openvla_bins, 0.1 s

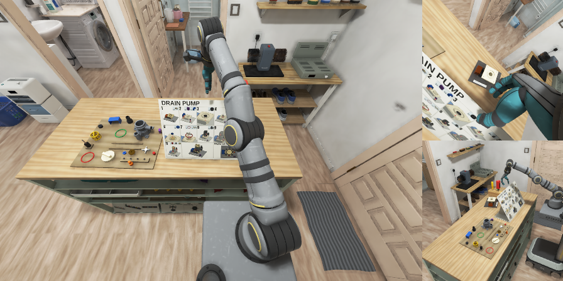R -15 -216 623, -1 85 53, 2 -52 85, 46, tips 13 10 104, 18 69 105, 3 69 106. Base. Head 0 53. Camera 677, 0 -60 -80

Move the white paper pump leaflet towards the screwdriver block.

126 133 133 127 128 128 146 128 128 128 128 128 128 128 128 128 128 128 128 128 128
